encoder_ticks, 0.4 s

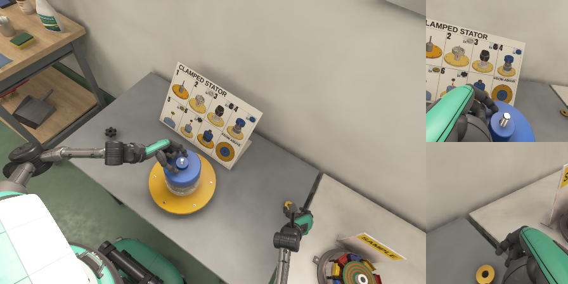R joints 35 63 -34 90 31 -45 102, 630 -430 51, 56 36 -75, 54 -84 0, 32, tips 15 14 124, 15 79 125, 6 44 74, -10 40 66, -21 39 59. L joints 51 46 -46 130 40 -62 97, 481 7 197, 14 -76 -63, -98 -18 0, 35, tips 15 -13 124, 15 -81 126, 6 -44 67, -10 -41 59, -22 -41 53. Torso joints 264. Base. Camera 202 -225 932, 48 21 -85, 54 -84 10
2444,2769,1664,3076,2404,1534,3213,32,15,14,124,15,79,125,6,44,74,-10,40,66,-21,39,59,2628,2576,1519,3524,2498,1342,3155,35,15,-13,124,15,-81,126,6,-44,67,-10,-41,59,-22,-41,53,264,0,0,2048

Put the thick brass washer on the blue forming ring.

2450,2749,1659,3057,2391,1539,3209,32,15,14,124,15,79,125,6,44,75,-10,40,65,-21,39,60,2629,2593,1533,3532,2520,1343,3150,36,15,-11,124,15,-82,126,6,-44,74,-10,-40,63,-22,-40,58,264,0,0,2048
